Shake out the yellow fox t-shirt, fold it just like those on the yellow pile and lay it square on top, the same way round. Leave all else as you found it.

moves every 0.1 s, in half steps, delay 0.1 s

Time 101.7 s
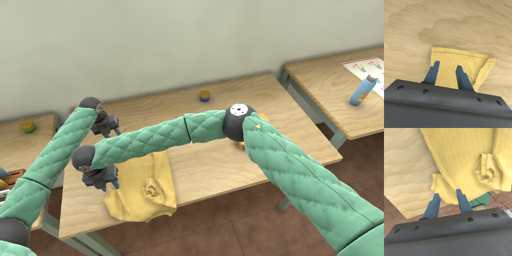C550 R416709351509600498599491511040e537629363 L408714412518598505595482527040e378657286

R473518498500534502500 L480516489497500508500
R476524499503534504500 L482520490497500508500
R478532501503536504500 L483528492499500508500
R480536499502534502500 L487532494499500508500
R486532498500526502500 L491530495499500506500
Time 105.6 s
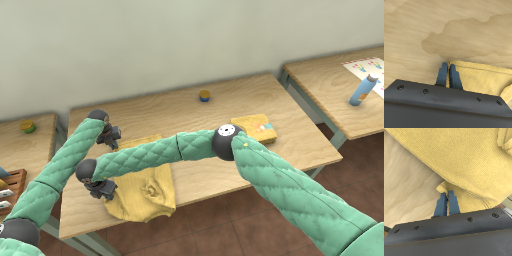C550 R410731351506600496595493468008e530644356 L404733412508600503596492527008e382662287

R507500495 L510500501
hold
hold
hold
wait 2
R502484500502494502500 L506488497498500502500
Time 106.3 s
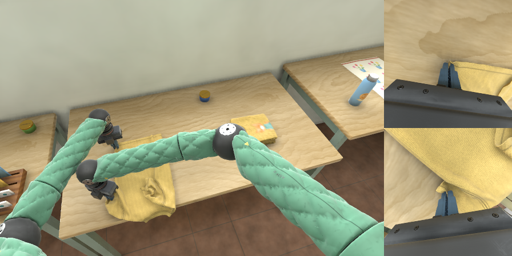C550 R411731350506600497595494468003e531643356 L405733413508600503596492527003e383662288

R502470500507486505500 L506478499499500504500e511488521
R508454497505478507500 L510468503497500510500
R515444492499474508500 L514462502494500517500
R524436497495470511500 L525458505493500521500
R532434500496468513500 L529460506493500523500
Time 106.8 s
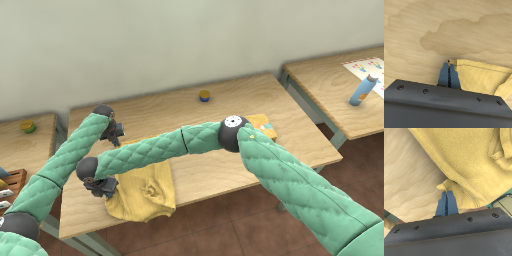C550 R412722350501600499599499484003e535638360 L407728413499600500596501527003e383658290

R546438508496466517500 L536462509493500523500
R554444513497466519500 L538470509493500523500
R565456519497466519500 L546474514493500523500
R574466522497466519500 L548482513491500525500
R582478525499466520500 L550490513491500525500
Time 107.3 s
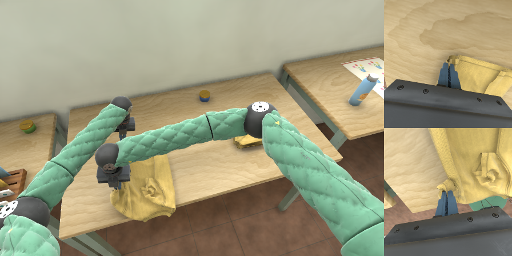C550 R425709352486599495598514514003e554632369 L416721416479598494594522526003e388654299

R584490525499466520500 L548498509492500527500
R582506523501466520500 L544506508492500527500e567496559
R578516523503466522500 L542510510492500529500e573496560
R572526522503468522500 L538514511492500527500
R570532521505468522500e594534497 L538520511493500525500
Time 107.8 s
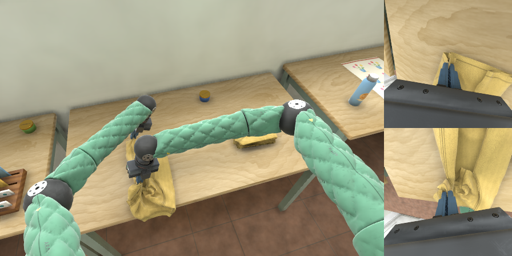C550 R446709358471595490585531542003e584635374 L427722419456589487586546524003e401651310

R559538516505470522500e584536492 L532518512493500523500
R548538513505472523500 L527518508493500523500
R536534511503478522500 L521516507495500519500
R528528510503482520500 L517516504496500515500
R515516506504490514500 L508508501497500508500
